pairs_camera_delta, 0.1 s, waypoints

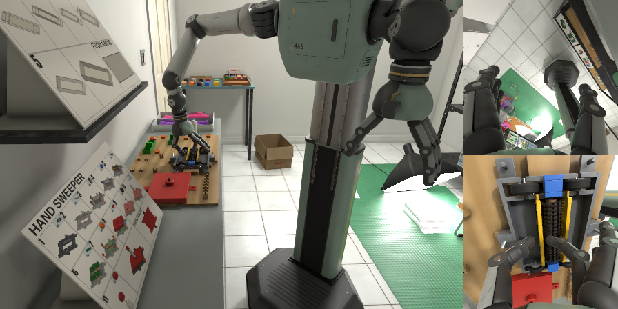R -196 -10 1333, 12 91 40, 99 -13 -1, 17, tips 0 -19 145, 23 94 136, 0 16 145, -23 94 136. L 295 10 570, 0 91 41, -72 -29 63, 126, tips 0 76 145, 23 -74 147, 0 -74 147, -23 -74 147. Base. Camera 1400, 0 -91 -41

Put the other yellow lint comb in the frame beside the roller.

R: position x=+0 y=+0 z=+0 rotation rx=+0.3 ry=+0.1 rz=-0.2 grip=+6 index index_x=+0 index_y=+8 index_z=-6 middle middle_x=+0 middle_y=+6 middle_z=+1 ring ring_x=+0 ring_y=+8 ring_z=-6 | L: position x=+0 y=+0 z=+0 | base forward=+0 left=+0 turn_left=+0.0
